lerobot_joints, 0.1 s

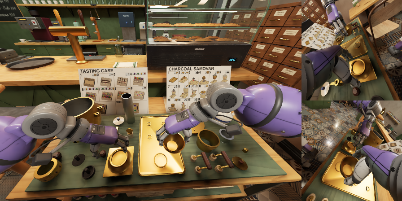R joints 99 66 -67 130 96 -62 -22, 388 -124 131, 0 0 -100, 16 99 0, 70, tips 15 7 124, 23 93 125, 6 91 125, -10 43 56. L joints 86 59 -59 127 87 -65 -20, 399 107 99, 0 1 -100, -17 98 1, 83, tips 15 2 124, 24 -96 126, 6 -96 125, -10 -40 66. Torso joints 344. Base. Head -8 37. Camera 196 -12 478, 79 -11 -60, -14 -99 0
{"right_j1.pos": 98.6, "right_j2.pos": 66.0, "right_j3.pos": -67.4, "right_j4.pos": 129.6, "right_j5.pos": 96.5, "right_j6.pos": -62.1, "right_j7.pos": -22.2, "right_grip.pos": 73, "right_thumb_x.pos": 15.1, "right_thumb_y.pos": 6.6, "right_thumb_z.pos": 124.4, "right_index_x.pos": 23.5, "right_index_y.pos": 92.6, "right_index_z.pos": 125.2, "right_middle_x.pos": 6.2, "right_middle_y.pos": 90.7, "right_middle_z.pos": 125.2, "right_ring_x.pos": -10.1, "right_ring_y.pos": 42.7, "right_ring_z.pos": 55.9, "left_j1.pos": 86.4, "left_j2.pos": 59.5, "left_j3.pos": -59.1, "left_j4.pos": 127.1, "left_j5.pos": 87.4, "left_j6.pos": -64.9, "left_j7.pos": -20.2, "left_grip.pos": 86, "left_thumb_x.pos": 15.2, "left_thumb_y.pos": 1.7, "left_thumb_z.pos": 124.3, "left_index_x.pos": 23.8, "left_index_y.pos": -95.7, "left_index_z.pos": 125.6, "left_middle_x.pos": 5.8, "left_middle_y.pos": -96.2, "left_middle_z.pos": 125.3, "left_ring_x.pos": -10.2, "left_ring_y.pos": -40.0, "left_ring_z.pos": 66.4, "t1.pos": 344.2, "forward.pos": 0.0, "left.pos": 0.0, "turn_left.pos": 0.0, "pan.pos": -8.0, "tilt.pos": 37.1}

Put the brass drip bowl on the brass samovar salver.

{"right_j1.pos": 96.4, "right_j2.pos": 59.4, "right_j3.pos": -71.8, "right_j4.pos": 129.3, "right_j5.pos": 89.1, "right_j6.pos": -59.2, "right_j7.pos": -19.5, "right_grip.pos": 58, "right_thumb_x.pos": 15.8, "right_thumb_y.pos": 22.8, "right_thumb_z.pos": 123.5, "right_index_x.pos": 22.8, "right_index_y.pos": 82.3, "right_index_z.pos": 125.6, "right_middle_x.pos": 5.7, "right_middle_y.pos": 84.9, "right_middle_z.pos": 124.5, "right_ring_x.pos": -10.0, "right_ring_y.pos": 42.8, "right_ring_z.pos": 55.8, "left_j1.pos": 86.3, "left_j2.pos": 59.5, "left_j3.pos": -59.1, "left_j4.pos": 127.1, "left_j5.pos": 87.4, "left_j6.pos": -64.8, "left_j7.pos": -20.2, "left_grip.pos": 86, "left_thumb_x.pos": 15.1, "left_thumb_y.pos": 2.0, "left_thumb_z.pos": 124.3, "left_index_x.pos": 23.7, "left_index_y.pos": -95.6, "left_index_z.pos": 125.6, "left_middle_x.pos": 5.8, "left_middle_y.pos": -95.5, "left_middle_z.pos": 125.3, "left_ring_x.pos": -10.0, "left_ring_y.pos": -40.5, "left_ring_z.pos": 65.6, "t1.pos": 344.4, "forward.pos": 0.0, "left.pos": 0.0, "turn_left.pos": 0.0, "pan.pos": -8.0, "tilt.pos": 37.1}
